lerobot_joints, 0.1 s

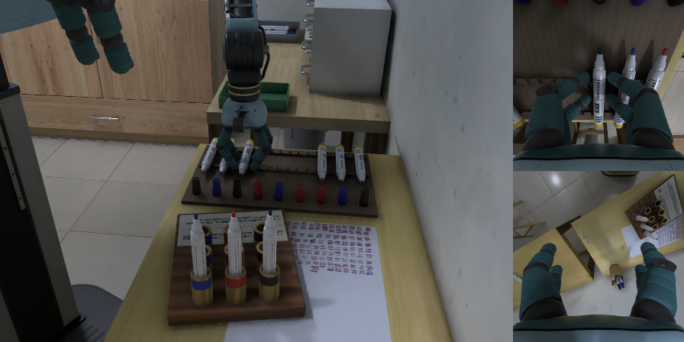R joints 92 37 -66 78 86 -115 -49, 536 -220 1138, 0 0 -100, 0 100 0, 112, tips 19 -66 131, 19 66 131, -19 66 131, -19 -66 131. L joints 62 71 -101 116 63 -62 79, 354 295 777, 0 0 -100, -90 -44 0, 23, tips 19 19 131, 19 -20 131, -19 -19 131, -19 19 131. Torso joints 723. Base. Camera 822 -383 1241, -47 72 -51, 84 55 0
{"right_j1.pos": 92.2, "right_j2.pos": 36.6, "right_j3.pos": -65.9, "right_j4.pos": 77.6, "right_j5.pos": 86.0, "right_j6.pos": -115.2, "right_j7.pos": -49.5, "right_grip.pos": 100, "right_thumb_x.pos": 18.6, "right_thumb_y.pos": -65.9, "right_thumb_z.pos": 131.2, "right_index_x.pos": 18.6, "right_index_y.pos": 65.7, "right_index_z.pos": 131.2, "right_middle_x.pos": -18.6, "right_middle_y.pos": 65.7, "right_middle_z.pos": 131.2, "right_ring_x.pos": -18.6, "right_ring_y.pos": -65.7, "right_ring_z.pos": 131.2, "left_j1.pos": 62.4, "left_j2.pos": 71.0, "left_j3.pos": -100.6, "left_j4.pos": 115.6, "left_j5.pos": 63.3, "left_j6.pos": -61.9, "left_j7.pos": 78.6, "left_grip.pos": 20, "left_thumb_x.pos": 18.6, "left_thumb_y.pos": 19.3, "left_thumb_z.pos": 130.8, "left_index_x.pos": 18.6, "left_index_y.pos": -19.7, "left_index_z.pos": 130.7, "left_middle_x.pos": -18.6, "left_middle_y.pos": -19.2, "left_middle_z.pos": 130.9, "left_ring_x.pos": -18.6, "left_ring_y.pos": 19.3, "left_ring_z.pos": 130.9, "t1.pos": 722.8, "forward.pos": 0.0, "left.pos": 0.0, "turn_left.pos": 0.0}

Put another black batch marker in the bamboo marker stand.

{"right_j1.pos": 92.2, "right_j2.pos": 36.5, "right_j3.pos": -65.9, "right_j4.pos": 77.6, "right_j5.pos": 86.0, "right_j6.pos": -115.2, "right_j7.pos": -49.5, "right_grip.pos": 100, "right_thumb_x.pos": 18.6, "right_thumb_y.pos": -65.8, "right_thumb_z.pos": 131.2, "right_index_x.pos": 18.6, "right_index_y.pos": 65.7, "right_index_z.pos": 131.2, "right_middle_x.pos": -18.6, "right_middle_y.pos": 65.7, "right_middle_z.pos": 131.2, "right_ring_x.pos": -18.6, "right_ring_y.pos": -65.7, "right_ring_z.pos": 131.2, "left_j1.pos": 62.4, "left_j2.pos": 70.8, "left_j3.pos": -100.6, "left_j4.pos": 115.8, "left_j5.pos": 63.1, "left_j6.pos": -61.9, "left_j7.pos": 79.0, "left_grip.pos": 13, "left_thumb_x.pos": 18.6, "left_thumb_y.pos": 15.4, "left_thumb_z.pos": 130.9, "left_index_x.pos": 18.6, "left_index_y.pos": -15.7, "left_index_z.pos": 130.7, "left_middle_x.pos": -18.6, "left_middle_y.pos": -14.2, "left_middle_z.pos": 131.0, "left_ring_x.pos": -18.6, "left_ring_y.pos": 15.4, "left_ring_z.pos": 130.9, "t1.pos": 722.8, "forward.pos": -0.1, "left.pos": 0.0, "turn_left.pos": 0.0}
